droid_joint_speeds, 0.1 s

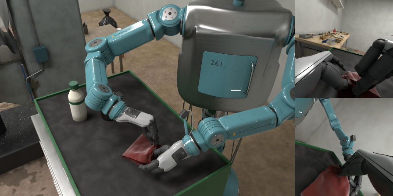R joints 55 60 -55 92 129 -57 -71, 480 -216 65, 9 43 -90, 19 88 44, 0, tips 15 43 126, 17 57 127, 6 45 63. L joints 71 -4 -84 59 61 -23 70, 537 -224 31, -19 -77 -61, -97 24 0, 19, tips 15 -23 124, 15 -71 125, 7 -43 74. Torso joints 360. Camera 1059 -100 687, -78 -18 -61, -23 97 0

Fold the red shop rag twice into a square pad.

[-0.04, -0.06, -0.01, -0.04, -0.04, 0.04, -0.03, 1.00, 0.000, 0.000, 0.000, 0.000, 0.000, 0.000, 0.000, 0.000, 0.000, 0.02, -0.01, -0.01, -0.08, 0.16, 0.03, -0.16, 0.80, 0.000, 0.000, 0.000, 0.000, 0.000, 0.000, 0.000, 0.000, 0.000, 0.000]
